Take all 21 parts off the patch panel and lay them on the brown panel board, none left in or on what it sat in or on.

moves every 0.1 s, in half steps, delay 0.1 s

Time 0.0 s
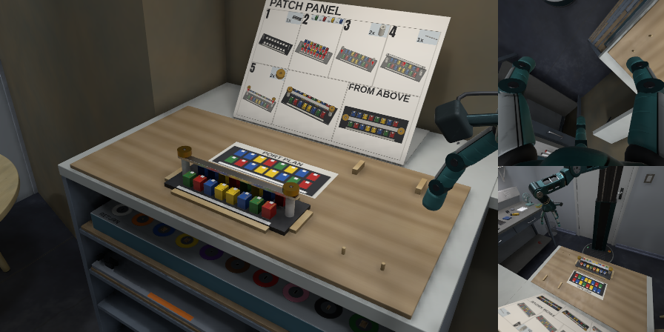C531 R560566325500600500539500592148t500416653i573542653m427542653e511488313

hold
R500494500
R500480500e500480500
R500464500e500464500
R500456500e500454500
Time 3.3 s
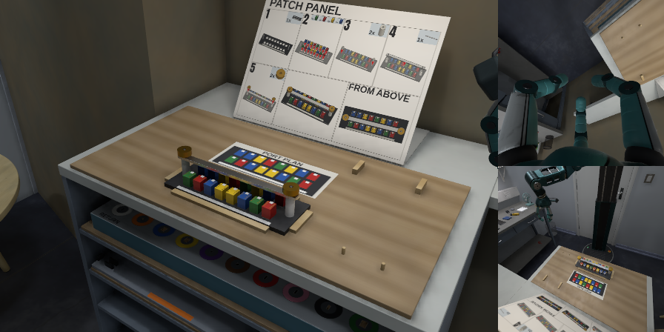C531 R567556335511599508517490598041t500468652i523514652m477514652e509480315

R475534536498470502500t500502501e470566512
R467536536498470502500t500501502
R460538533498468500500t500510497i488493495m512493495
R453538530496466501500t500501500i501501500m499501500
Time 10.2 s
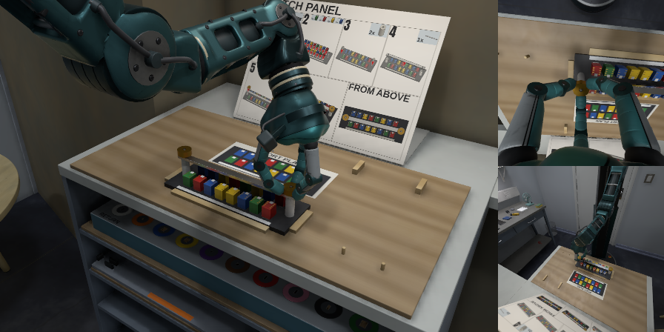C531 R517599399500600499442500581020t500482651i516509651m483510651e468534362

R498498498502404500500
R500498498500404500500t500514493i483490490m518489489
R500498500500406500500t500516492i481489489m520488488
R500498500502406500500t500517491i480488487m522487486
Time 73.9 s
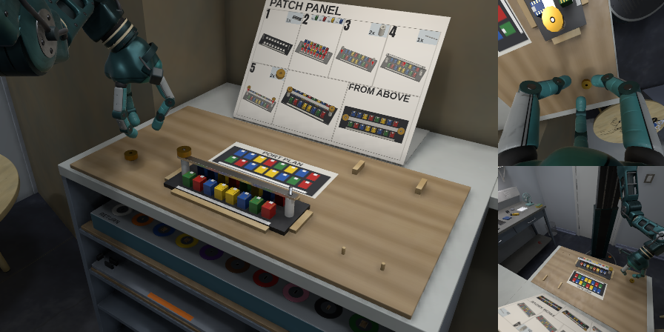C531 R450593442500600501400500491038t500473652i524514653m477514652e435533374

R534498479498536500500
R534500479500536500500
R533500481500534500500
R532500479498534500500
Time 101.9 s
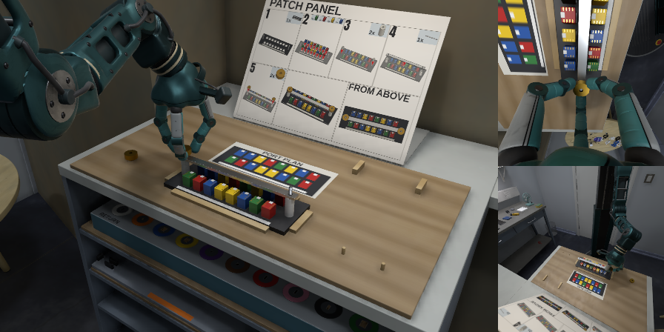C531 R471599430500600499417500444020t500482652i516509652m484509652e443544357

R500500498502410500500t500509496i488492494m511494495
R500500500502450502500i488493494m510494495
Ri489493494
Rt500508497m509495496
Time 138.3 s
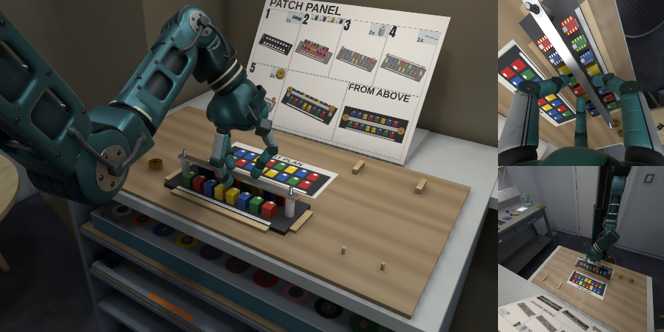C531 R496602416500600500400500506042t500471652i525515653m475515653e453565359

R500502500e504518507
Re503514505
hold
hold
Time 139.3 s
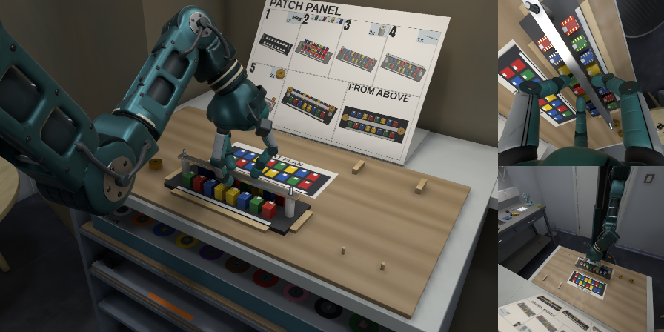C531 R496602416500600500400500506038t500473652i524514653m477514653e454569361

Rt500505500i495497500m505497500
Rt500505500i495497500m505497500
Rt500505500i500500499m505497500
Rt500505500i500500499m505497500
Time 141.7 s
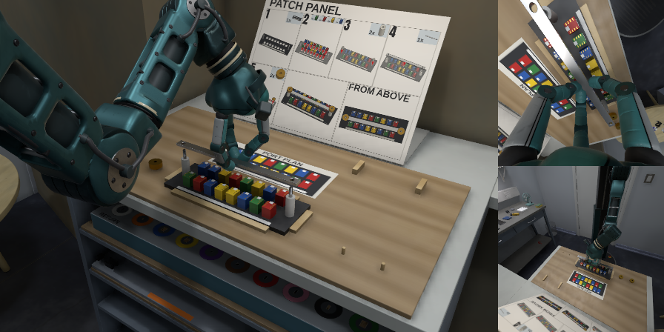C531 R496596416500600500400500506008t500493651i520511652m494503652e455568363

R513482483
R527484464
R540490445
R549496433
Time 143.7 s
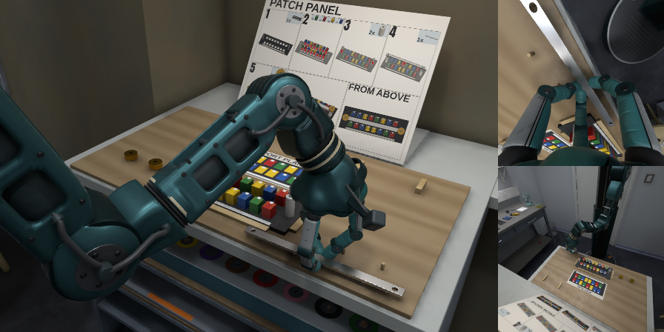C531 R527611374500600500400500506008t500493651i519511652m494503652e460577338

Rt500506496i488493494m511494493
Rt500497499i493496497m500500497
Rt500487501i499500500m489506500
Rt500484502i502501501m485509501
Rt500485502m485509502
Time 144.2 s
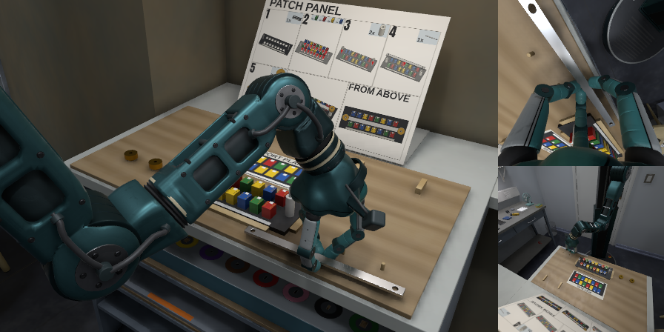C531 R527611374500600500400500506013t500488651i519511652m492505651e460577338

hold
Rt500494500i503502500m497502500
hold
R500494500t500498500m501499500
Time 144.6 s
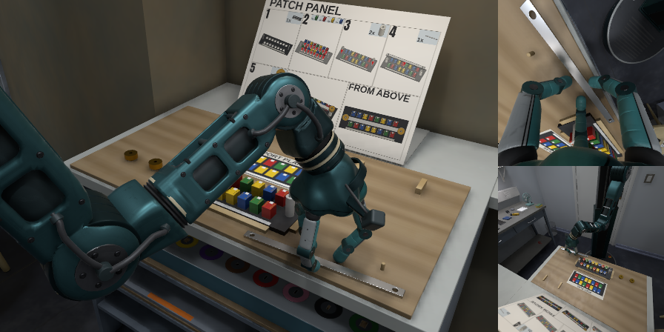C531 R527611374500600500400500506034t500474653i520512652m478513653e460577338

R500480500500498500500t500501500i499500500m502499500
R499458504500488500500t500509497i489494496m510494496
R498436511500478500500t500516493i480488490m519489490
R491430526500470500500t500501500i499499500m501499500
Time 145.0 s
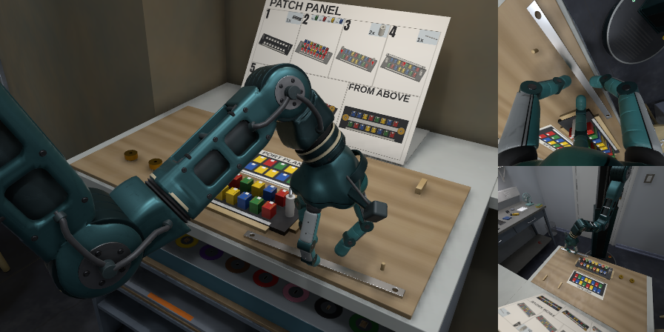C531 R526607374500600500400500503030t500475652i519511652m481511652e461576338

R483436546500466500500t500495503i509505504m492505504
R475454565500464500500t500492504
R471478577500464500500
R469500578500464502500
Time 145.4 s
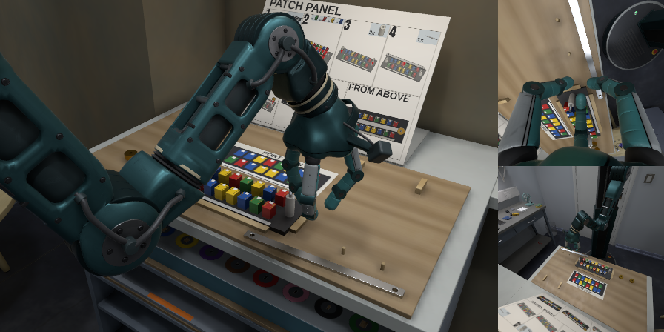C531 R523594383501600500402501478028t500477652i519511652m481511652e464574344

R472516573500468502500
R480530553500476500500
R491544524
R496546503
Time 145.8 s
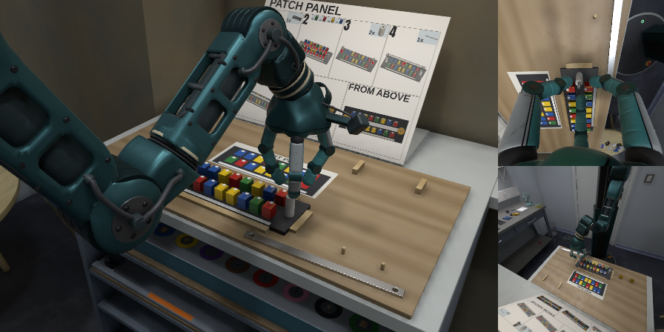C531 R518597398500600499410500456032t500476652i521512652m479512653e463572349

R500534498
R500518500
hold
hold
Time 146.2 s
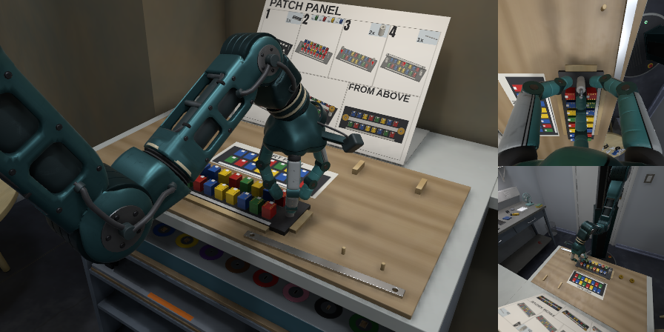C531 R517604399500600499410500456032t500476652i521512652m479512653e461574347

hold
Rt500505500i495497500m505497500
Rt500511500i490494500m510494500
Rt500505500i497498499m503498499
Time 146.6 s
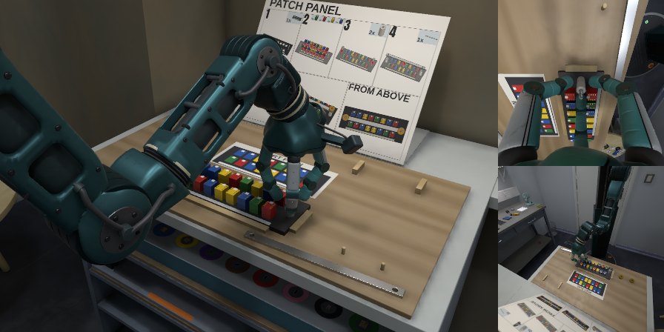C531 R517604399500600500410500456027t500478652i519511653m481511653e461574347

Rt500504498i494496497m506496497
Rt500502500i498499500m502499500
Rt500504501i498499501m503499501
Ri498499501m498501501
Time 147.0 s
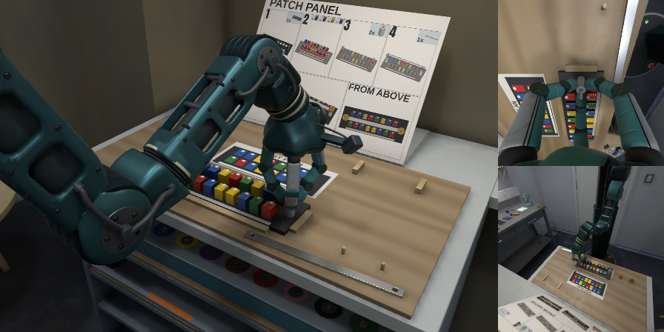C531 R517604399500600500410500456014t500485652i513508652m487507652e461574347

Rt500500499i499499499m502499499
Rt500503497i494497496m506496496
R500500500i495497497
R500490500
R500470500t500504498i495497497m506496497
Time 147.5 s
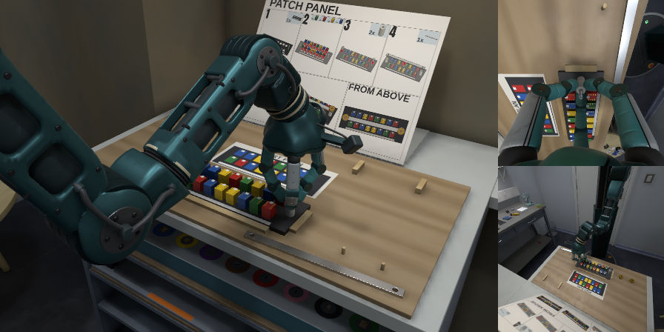C531 R517604399500600500410500456011t500486651i512507651m488507651e461574347

R500452500t500505498i493496497m507496497
R500442500i493496496m507496496
R500444500
R500458500t500506497i493495496m508495496
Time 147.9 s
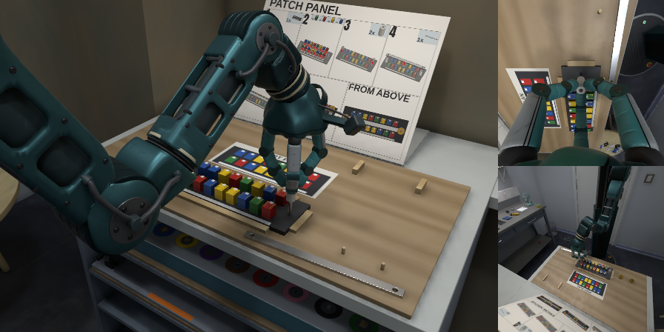C531 R517595399500600500410500456010t500486651i512507651m489507651e463572350

R500476500i493495496
R500490500i493495496
Ri492495496
Ri492494496m508495495
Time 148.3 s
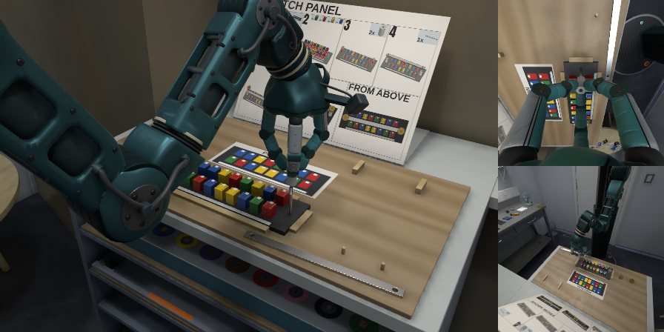C531 R517589399500600500410500456010t500487651i512507651m489507651e465570352

Rt500507497i492494496m509494495
R495498503i492494495m509494495
R486494509i491494495m509494495
R466494523t500507496i491493494
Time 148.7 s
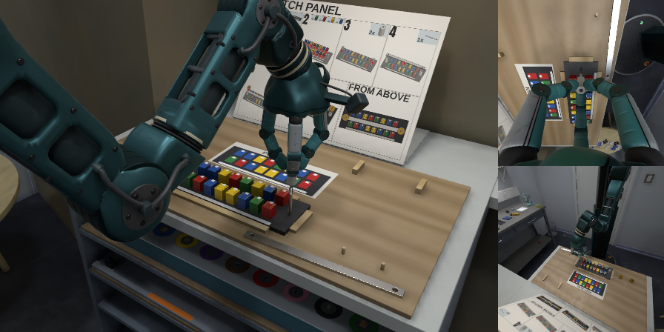C531 R517589399500600500410500456010t500487651i512507651m489506651e465570352

R441496539i491493494m509494494
R421500551t500508496i491493494m510493494
R408500560i491493494m510493494
R404500561i491493494m510493494
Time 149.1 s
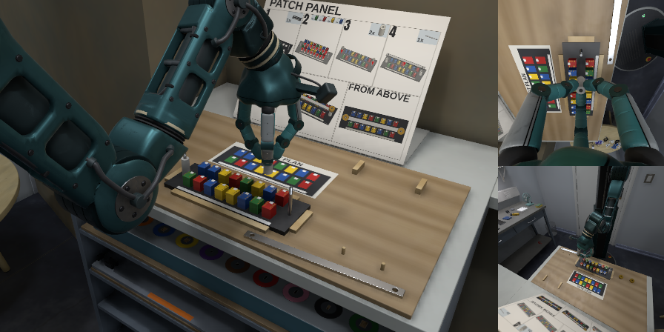C531 R505588406500600500410500456010t500487651i511507651m489506651e460571356

R404500561i491493494m510493494
R406500560i491493494m510493494
R406500560i491492494m510493494
R405500563i491492494m510493494
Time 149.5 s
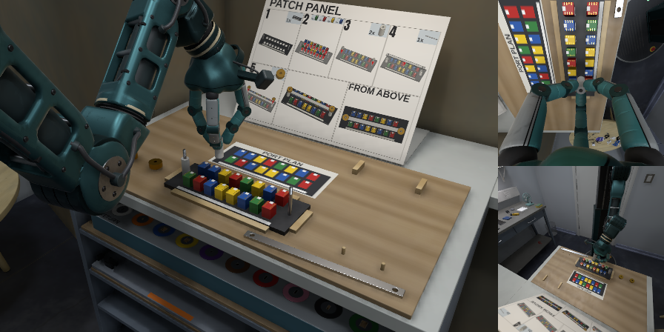C531 R485588420501600500410500456009t500487651i511507651m489506651e451569362

R405500563i491492494m510493494
R404500561i491492495m510493494
R404500561i491492495m510493494
R406498560i491492494m510493494
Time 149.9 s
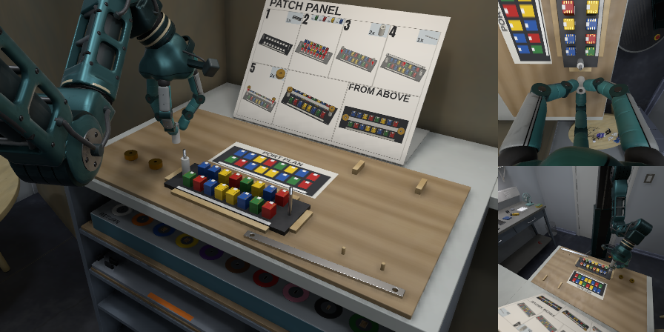C531 R465588433501600499410500456010t500487651i511507651m489506651e442565370

R406498560i491492494m510493494
R406504560i491492494m510493494
R406512560i491492494m510493494
R417530554i492492494m510493494
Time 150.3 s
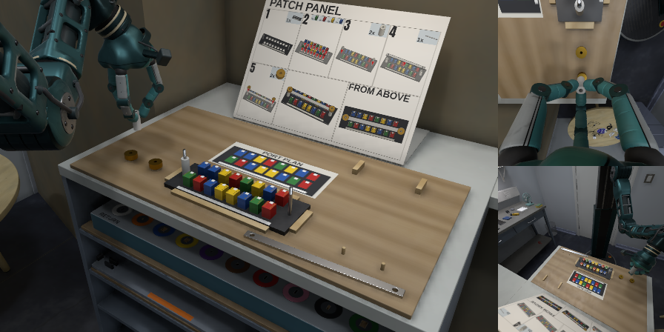C531 R444588447501600499410500456009t500487651i511507651m489506651e432558379

R437554542502500502500i492492494m510493494
R462568524i492491494m510493494
R484566510i492491495m509493494
R498550502i492491495m509493494
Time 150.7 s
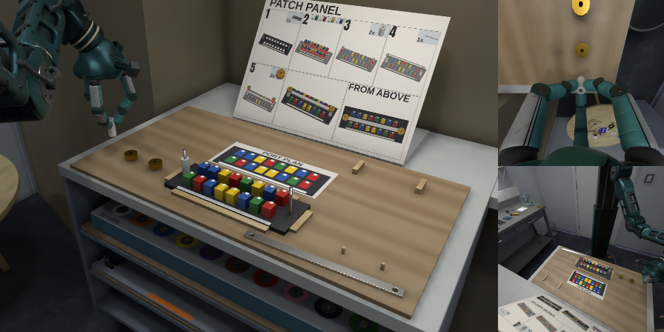C531 R430599456500600499410500456010t500487651i511507651m489506651e425552384

R502532500i492491495m509492494
R500518500i492491494m509493494
Ri492491494m509493494
Ri492491494m509493494
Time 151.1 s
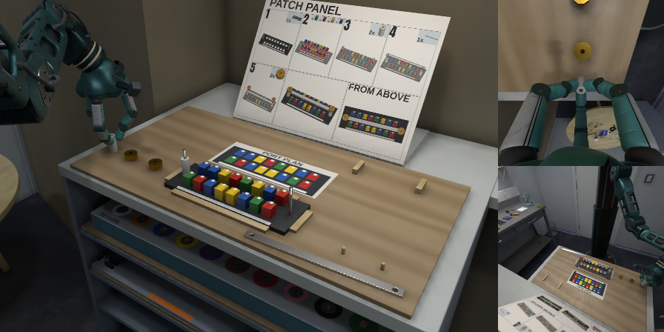C531 R430606456500600500410500456010t500487651i512507651m489506651e425553384

Ri492491495m509493495
Ri492491495m509493495
Rt500504498i496495497m505496497
Rt500499500i499500500m501500500
Ri501500500m499500500
Rt500499500i501501500m499501500
Rt500498500i502501500m498501500
Rt500497500i502501500m498501500
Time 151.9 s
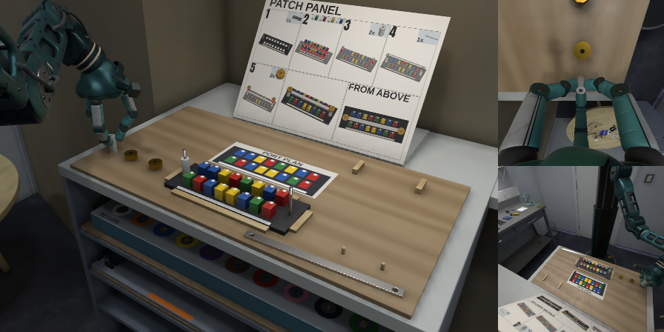C531 R430606456500600500410500456013t500485651i513507651m487507651e425553384

Rt500493500i506504500m493504500
Rt500493501i506504501m493504501
hold
Rt500497501i503502501
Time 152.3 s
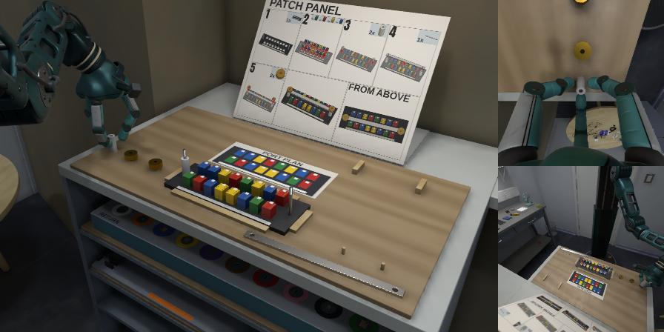C531 R430607456500600500410500456027t500478652i518511652m481511652e425553384

R500492500
R500478500
R509458494
R523438485
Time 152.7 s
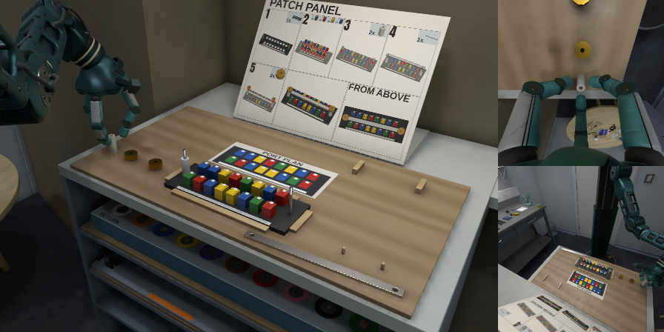C531 R430603456500600500410500456031t500476652i520512652m480512652e425553384

R547442470
R573462456
R587484445
R592496442
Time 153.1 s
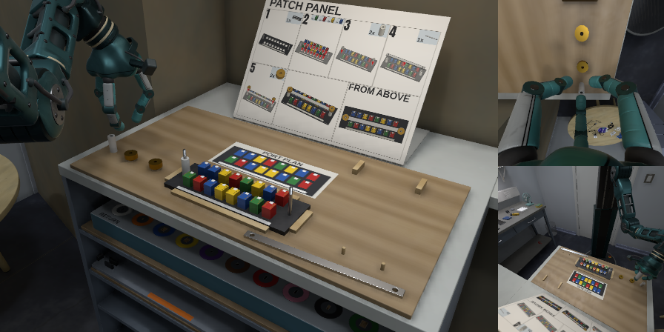C531 R441593449500600501410500456031t500476652i520512652m480512652e430557380

R594500442
R592502442
R586506443
R581514448
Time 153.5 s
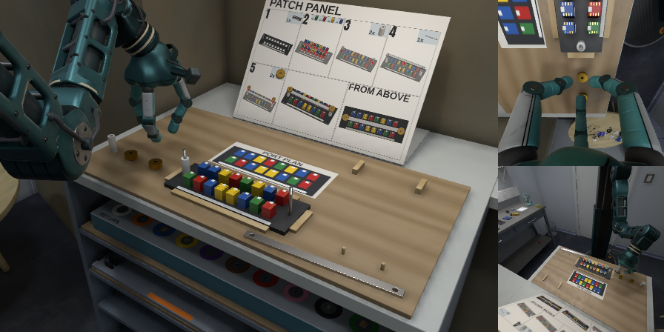C531 R461593436500600501410500456031t500476652i520512652m480512652e439565371

R560528463
R527546484
R504548497
R496534501
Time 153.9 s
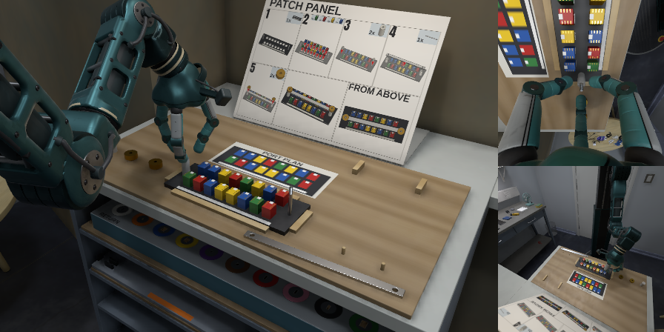C531 R471600429500600500410500456031t500476652i520512652m480512652e444570363

R498518500
R500508500
hold
hold
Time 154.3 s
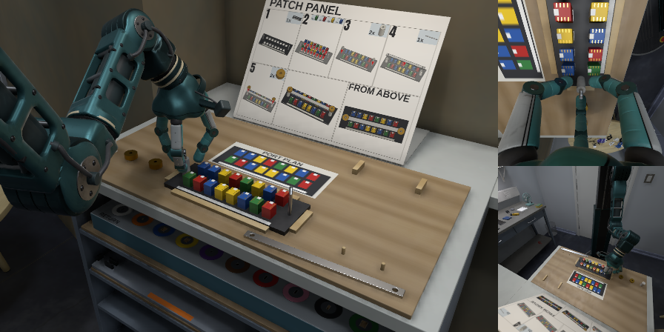C531 R471604429500600500410500456031t500476652i520512652m480512652e444571362

hold
Rt500506500i495497500m505497500
R502498500t500511500i491495500m509495500
Rt500503499i497498499m503498499
Rt500506497i491495496m509495496
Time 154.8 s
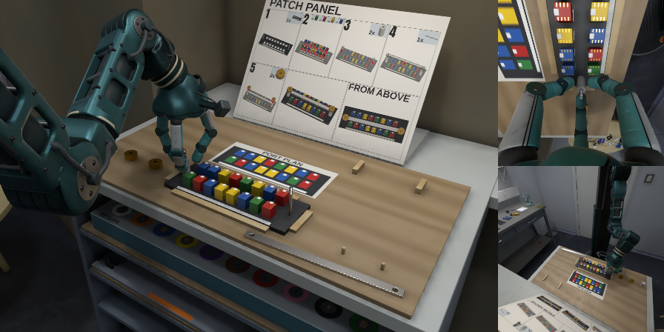C531 R471604429500600500410500456022t500481653i517510653m483510653e444571362

Rt500504500i497498500m503498500
Rt500502500i498499500m502499500
Rt500503499i495497498m506497497
Rt500506496i490494494m510494494
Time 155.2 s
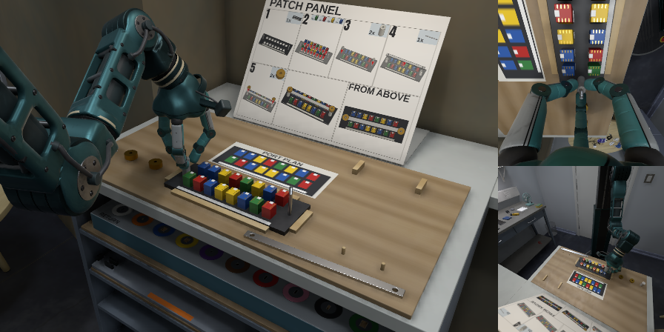C531 R471604429500600500410500456013t500486652i513507652m487507652e444571362

R500492500i491495494
R500472500t500507497i490494495m510494495
R500452500t500504498i493496496m508496496
R500440500i493496497
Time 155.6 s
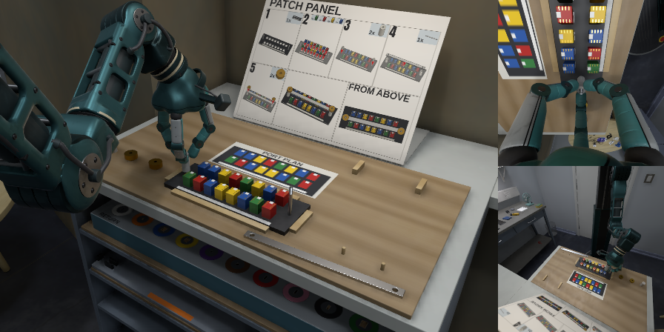C531 R471600429500600500410500456010t500487651i511507651m488507651e444570362

R500446500
R500458500t500505498
R500476500
R500490500
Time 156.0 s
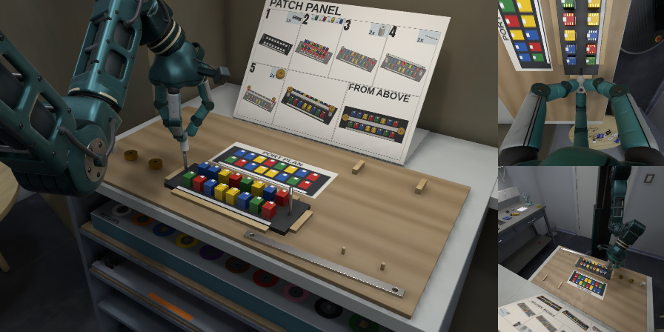C531 R471589429500600500410500456010t500487651i512507651m488507651e445568367

hold
hold
R503496514
R503492532
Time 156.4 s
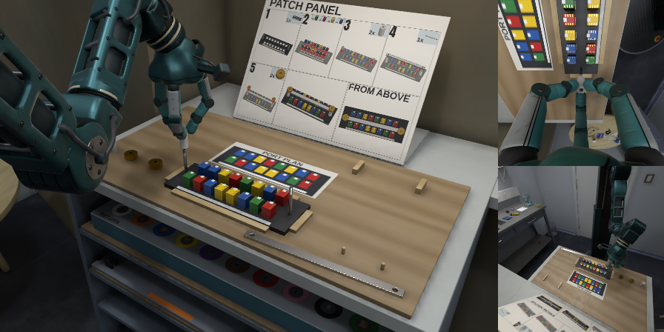C531 R471589430500600500410500456010t500487651i512507651m488507651e445567367

R502494559
R503500585
R505506601i491495495
R504514605t500506497i490494494m509495495
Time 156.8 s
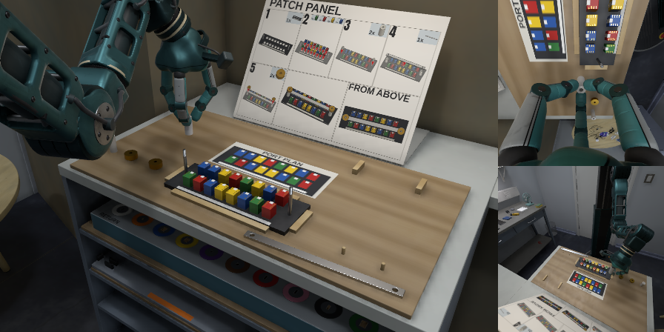C531 R472588444500600499410500456010t500487651i512507651m488507651e446560376

R502536589t500507497i489493494m511494495
R502560567t500508496i489493493m511494494
R502568538m511494494
R501562516m511494494
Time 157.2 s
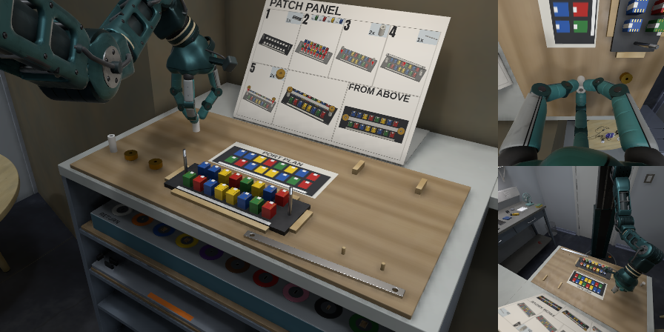C531 R473598461500600499410499456010t500487651i511506651m489507651e447547388

R499546504
R500530500
R500514500t500506498i491495495m509495495
Rt500504498i493496496m507496496
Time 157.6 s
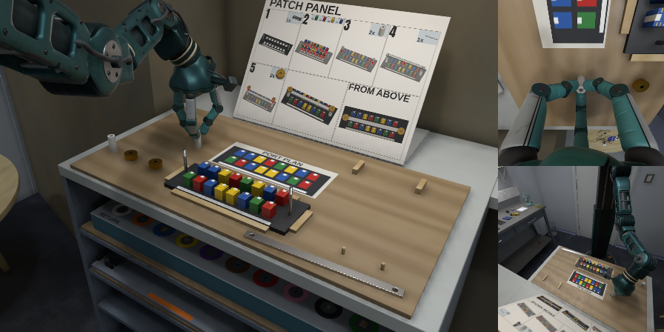C531 R473606462500600500410500456009t500487651i511506651m489507651e447545389

Rt500505498i491495496m509496496
R500504500t500507497i490494495m510495495
Rt500506498i492495496m508496496
Rt500502499i497498498m503499498
Rt500499500i501500500m499500500
Rt500498500i501501500m499501500
Rt500498500i502501500m498501500
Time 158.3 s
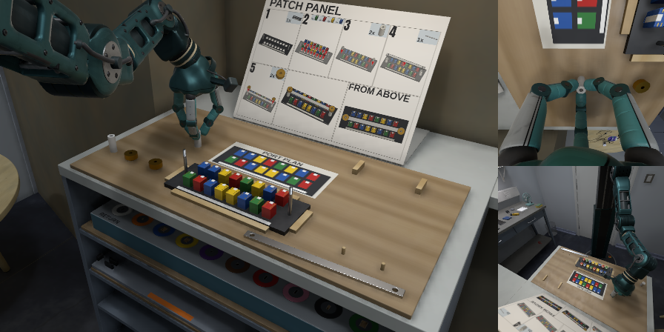C531 R473606462500600500410500456012t500486651i513507651m487507651e447546389

Rt500497500i502501500m498501500
Rt500494500i505503500m495503500
Rt500492501i507504501m493504501
Rt500493501m493504501
